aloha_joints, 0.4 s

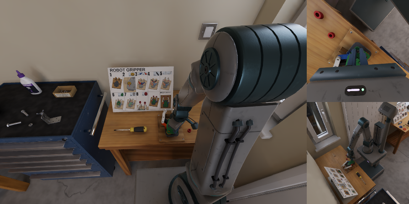R joints -18 8 -19 144 5 29 132, 348 4 82, 0 0 -100, -69 73 0, 9. Torso joints 521. Base. Camera 3 146 683, 68 -3 -73, -5 -100 0
[-0.323, 0.136, -0.324, 2.509, 0.090, 0.507, 2.310, 0.09, 0.521, 0.000, 0.000, 0.000]

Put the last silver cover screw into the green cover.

[-0.340, 0.137, -0.339, 2.509, 0.094, 0.507, 2.422, 0.00, 0.521, 0.000, 0.000, 0.000]
